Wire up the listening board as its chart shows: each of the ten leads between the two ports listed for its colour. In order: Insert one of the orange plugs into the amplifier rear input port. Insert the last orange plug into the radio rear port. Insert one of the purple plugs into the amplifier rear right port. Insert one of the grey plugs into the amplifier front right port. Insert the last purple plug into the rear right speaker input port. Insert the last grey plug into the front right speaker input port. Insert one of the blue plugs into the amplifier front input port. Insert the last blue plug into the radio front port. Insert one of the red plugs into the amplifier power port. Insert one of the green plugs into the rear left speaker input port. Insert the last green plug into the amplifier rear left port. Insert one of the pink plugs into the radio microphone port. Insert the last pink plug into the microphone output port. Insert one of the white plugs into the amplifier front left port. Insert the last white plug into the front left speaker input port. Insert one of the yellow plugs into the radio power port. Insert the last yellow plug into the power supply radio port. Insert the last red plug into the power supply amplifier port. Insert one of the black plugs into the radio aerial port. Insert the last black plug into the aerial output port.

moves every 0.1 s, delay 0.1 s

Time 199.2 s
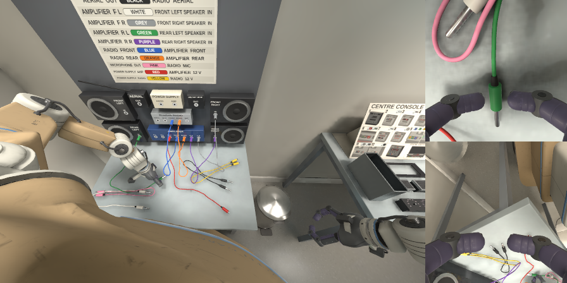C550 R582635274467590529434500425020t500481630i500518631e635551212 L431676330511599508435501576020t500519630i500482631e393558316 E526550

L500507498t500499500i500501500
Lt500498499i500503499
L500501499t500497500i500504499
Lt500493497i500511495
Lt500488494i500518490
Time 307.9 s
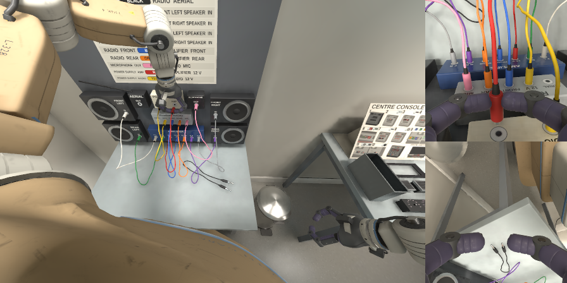C550 R581635273467590529434500425020t500481630i500518631e634551212 L458599372491599510401490503007t500512630i500489629e428511330 E526550

L500498508499500500500
L500498507
L500499507
L499499508t500492495i500511494
L500499509t500490493i500514492
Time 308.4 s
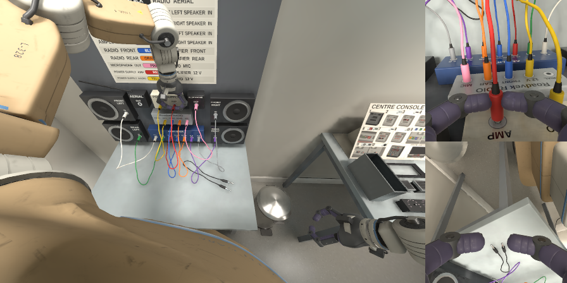C550 R581635274467590529434500425020t500481630i500518631e634551212 L458598376491599508401490503007t500512630i500489629e431512331 E526550

L500499508t500489493i500516491
Lt500488492i500519488
Lt500486491i500521486
Lt500485490i500523484
hold
L500498501
L500497500i500523483
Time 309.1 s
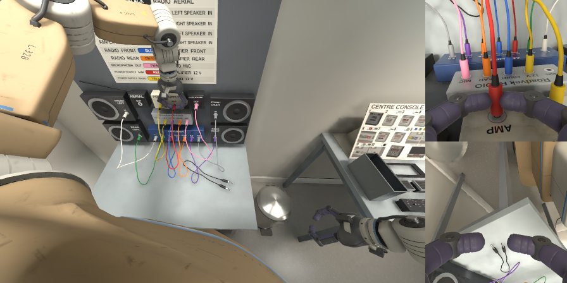C550 R582635274467590529434500425020t500481630i500518631e634551213 L458599378490599508401490503006t500512629i500489630e433513332 E526550

L500497501
L500497503
L500497505
L500497508
L500497509
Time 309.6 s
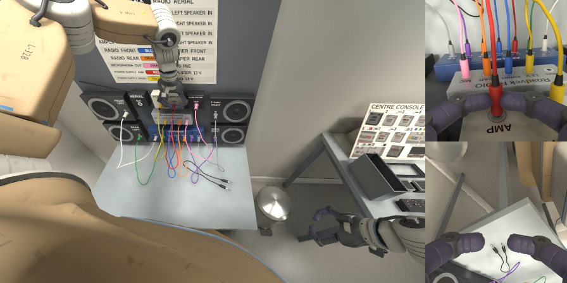C550 R582635274467590529434500425020t500481630i500518631e634551213 L458598378490599508401490503006t500512629i500489630e434513332 E526550

L500498508
hold
hold
hold
L500498502t500492495i500513493
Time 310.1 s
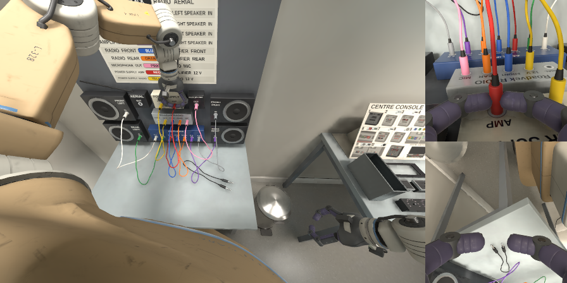C550 R582635274467590529434500425020t500481630i500518631e634551214 L458598380490599508401490503006t500512629i500489630e435513332 E526550

L500498499t500500501i500501500
L500498498t500502500i500498500
L499498497t500504500i500496500
L499493489i500496500
L501486478500502500500t500500499i500499500
